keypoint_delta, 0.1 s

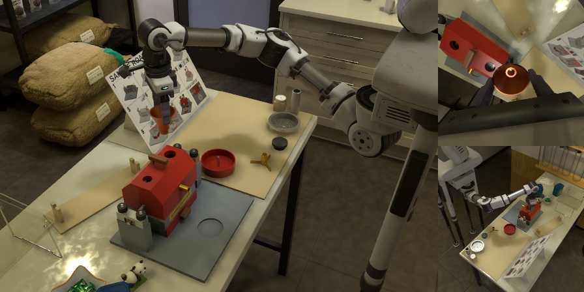R -157 670 1000, 0 100 0, -38 0 92, 71. Base. Camera 947, 0 62 79, 100 0 0

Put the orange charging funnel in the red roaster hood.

R491480443501499511499500488 B500500500
